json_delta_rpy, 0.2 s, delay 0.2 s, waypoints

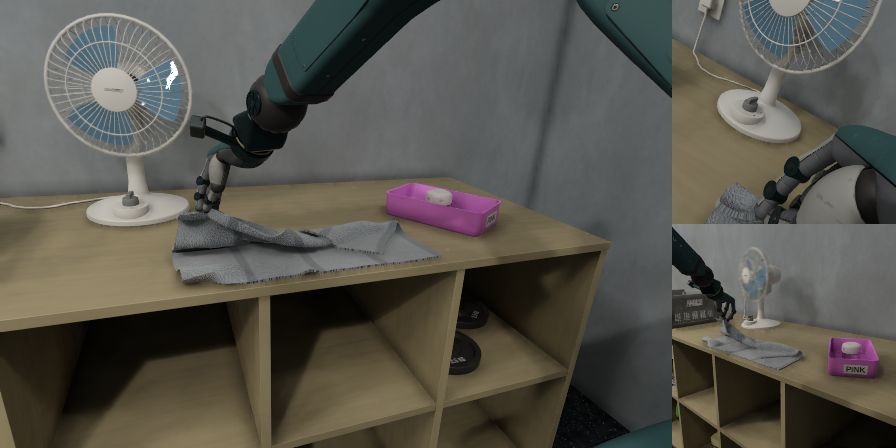R 706 293 778, 11 32 -94, 99 3 13, 0, tips 17 48 121, 27 49 123, 2 54 125. Camera 14 336 993, 88 -34 -34, -35 -94 4

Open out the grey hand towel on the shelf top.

{"arm": {"position": {"x": 39.6, "y": 4.2, "z": 25.3}, "rotation": {"roll": -0.2, "pitch": -3.7, "yaw": 0.5}, "grip": 0.01, "thumb": {"thumb_x": 1.4, "thumb_y": 20.8, "thumb_z": -11.2}, "index": {"index_x": -7.4, "index_y": -11.8, "index_z": -6.5}, "middle": {"middle_x": 2.0, "middle_y": -9.6, "middle_z": -4.8}}}
